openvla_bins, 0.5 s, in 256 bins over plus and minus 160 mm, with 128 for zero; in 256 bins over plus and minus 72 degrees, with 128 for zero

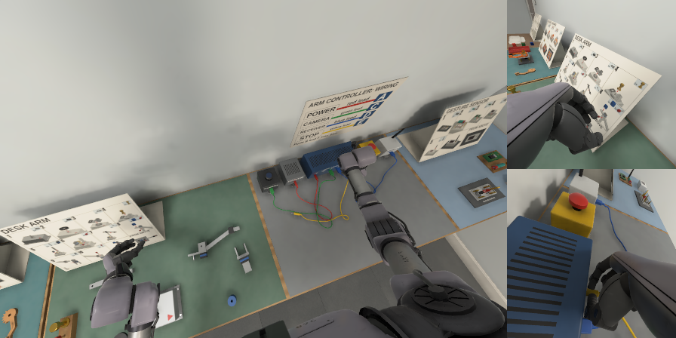R 494 7 903, -30 29 91, 95 16 26, 0, tips 14 36 107, 22 54 109, 5 45 63, -12 44 56, -28 40 51. L -415 263 597, 11 -23 97, 99 -5 -13, 24, tips 15 -27 124, 22 -66 125, 5 -67 125, -11 -40 66, -27 -38 60. Base. Head -18 65. Camera 1656, 0 -42 -91

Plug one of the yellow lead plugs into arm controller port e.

123 119 131 128 128 128 0 128 128 128 128 128 127 128 128 128 128 128 128 128 128 128 128 128 128 128 128 128 65 128 128 128 128 128 128 128 128 128 128 128 128 128 128 128 128 128 128 128 128
